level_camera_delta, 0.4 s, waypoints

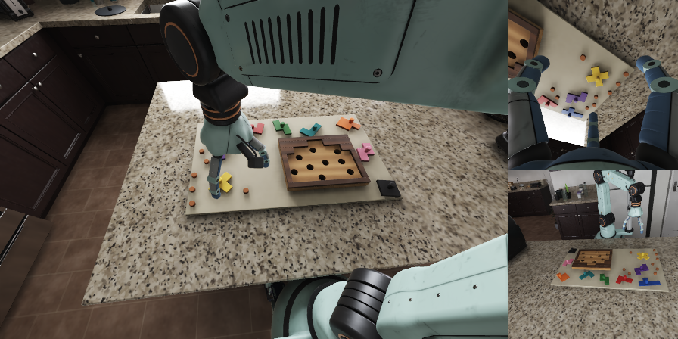R -50 337 227, 0 100 0, -99 0 -11, 136, tips 0 -76 147, 66 38 147, -66 38 147. Base. Camera 555, 0 84 54, 100 0 0

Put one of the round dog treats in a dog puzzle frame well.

R423547495500500500469t500513500i484491500m517491500 B500500500
